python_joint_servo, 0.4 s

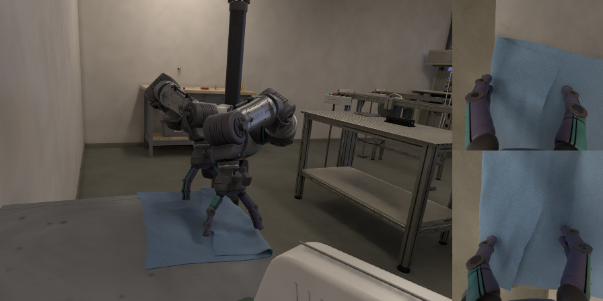R joints 118 -14 61 58 -54 -58 98, 392 121 925, 24 24 -94, 81 -58 6, 77, tips 0 -44 96, 8 44 97, -8 44 97. L joints 115 10 27 40 -46 -70 148, 505 236 927, 23 25 -94, 71 -71 -2, 83, tips 0 49 96, 8 -48 97, -8 -48 97. Torso joints 242. Camera 988 417 1193, -89 -38 -24, -40 91 6
right.servo_j([2.055, -0.252, 1.062, 1.019, -0.936, -1.017, 1.707])
right.gripper.move(0.077)
right.move_thumb(0.000, -0.044, 0.096)
right.move_index(0.008, 0.044, 0.097)
right.move_middle(-0.008, 0.044, 0.097)
left.servo_j([2.013, 0.173, 0.463, 0.693, -0.801, -1.215, 2.584])
left.gripper.move(0.083)
left.move_thumb(0.000, 0.049, 0.096)
left.move_index(0.008, -0.048, 0.097)
left.move_middle(-0.008, -0.048, 0.097)
torso.move(0.242)

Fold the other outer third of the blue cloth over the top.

right.servo_j([2.068, -0.298, 1.062, 0.930, -0.879, -1.143, 1.748])
right.gripper.move(0.049)
right.move_thumb(0.000, -0.031, 0.096)
right.move_index(0.008, 0.028, 0.097)
right.move_middle(-0.008, 0.028, 0.097)
